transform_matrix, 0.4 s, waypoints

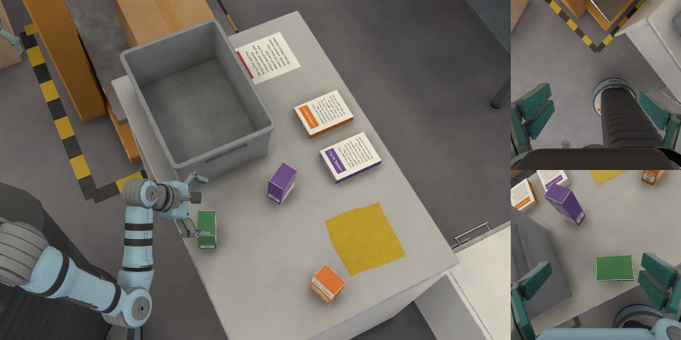R 357 -424 903, 35 -46 -82, -93 -30 -22, 120. L 552 212 1027, 0 0 -100, 0 -100 0, 120. Camera -115 -686 2281, 40 12 -91, 32 -95 2
right matrix: 0.140 -0.928 0.345 0.357 -0.833 -0.299 -0.465 -0.424 0.534 -0.222 -0.815 0.903; gripper: 0.120
left matrix: 1.000 0.000 0.000 0.552 0.000 -1.000 0.001 0.212 0.000 -0.001 -1.000 1.027; gripper: 0.120

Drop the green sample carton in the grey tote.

right matrix: 0.267 -0.941 0.209 0.327 -0.742 -0.339 -0.578 -0.405 0.615 -0.001 -0.789 0.888
left matrix: 1.000 0.000 0.000 0.552 0.000 -1.000 0.000 0.212 0.000 0.000 -1.000 1.027
